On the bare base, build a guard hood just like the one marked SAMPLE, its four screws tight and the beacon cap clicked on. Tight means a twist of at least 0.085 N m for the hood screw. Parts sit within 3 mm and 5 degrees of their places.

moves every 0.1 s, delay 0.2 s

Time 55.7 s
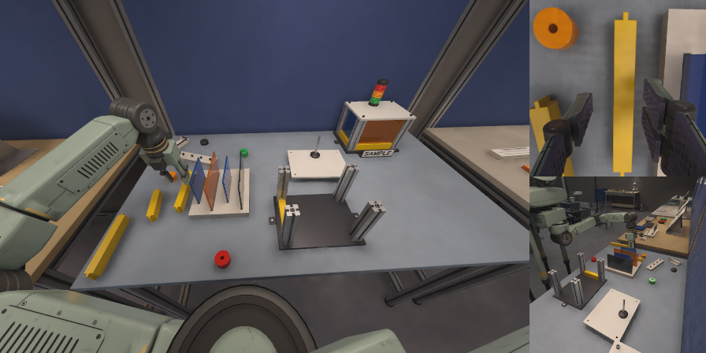C545 R425606357499598517600500507044e406564260

R500500500
hold
hold
R500500500
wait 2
R502510498500501500500
R504520497
R504523498
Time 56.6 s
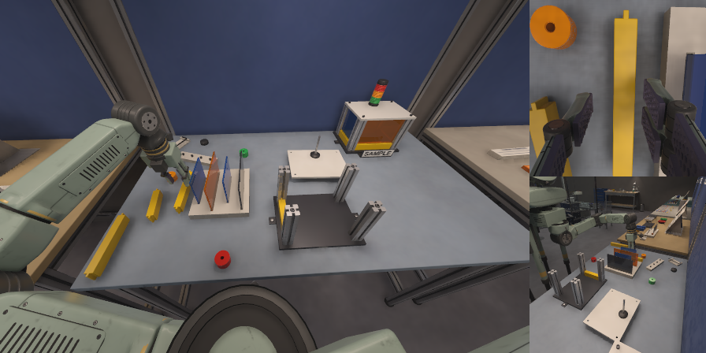C545 R425607357499598518600500507044e406565260

R502519499
R501512499
hold
hold
R500499500500500500468
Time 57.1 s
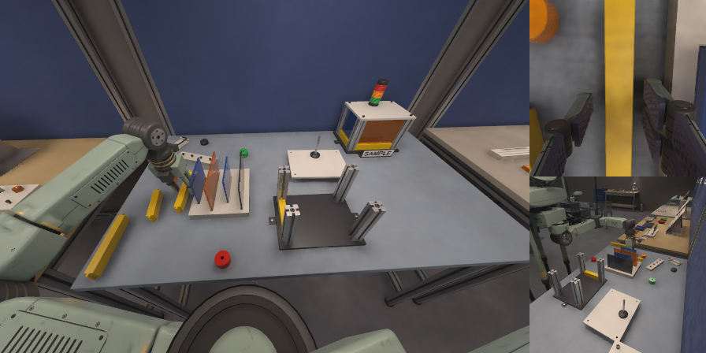C545 R427617356499598518600500506044e405569258

hold
hold
hold
hold
hold
hold
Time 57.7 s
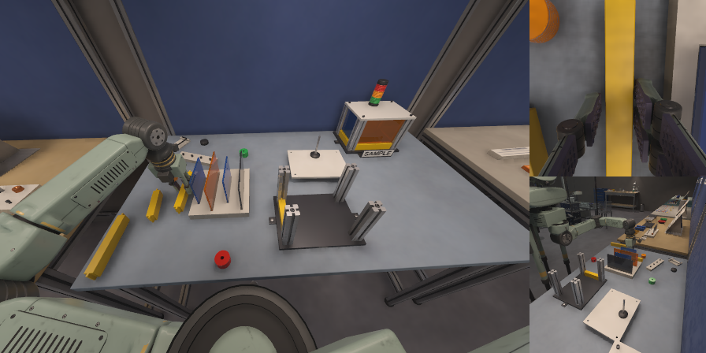C545 R427617356499598518600500506029e405569258

hold
R500498500
R500488500
R500477500
R501472499
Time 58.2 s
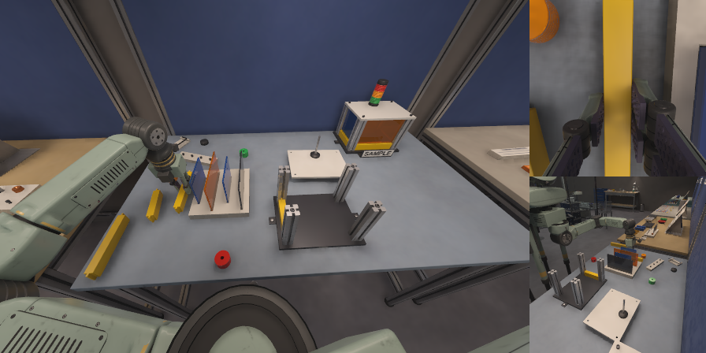C545 R427616356499598518600500506022e405569258

R501475499
R501485499
R500494500
hold
hold
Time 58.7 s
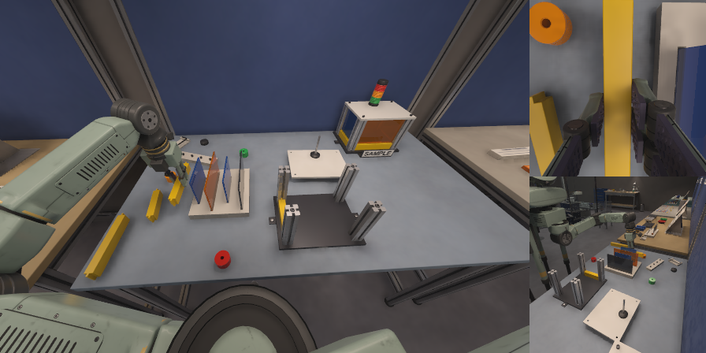C545 R427605356499598518600500506022e406563259

R500481500500502500500
R501461500500504500500
R506446499500507500500
R513444498500511500500
R529451498500516501500
